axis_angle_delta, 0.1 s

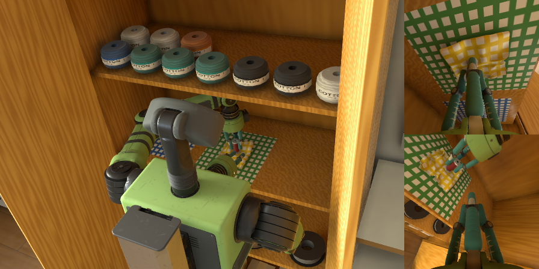R 429 51 123, 94 0 -35, 35 0 94, 24. L 574 127 45, 6 -2 -100, -96 -29 -5, 25. Camera -535 -449 1073, 67 43 -61, 45 -88 -13

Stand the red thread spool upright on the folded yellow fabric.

right position: 0.0 0.0 0.0
left position: 0.0 0.0 -0.4; rotation: 0.60 -0.80 0.01 0.1; gripper: 1.6
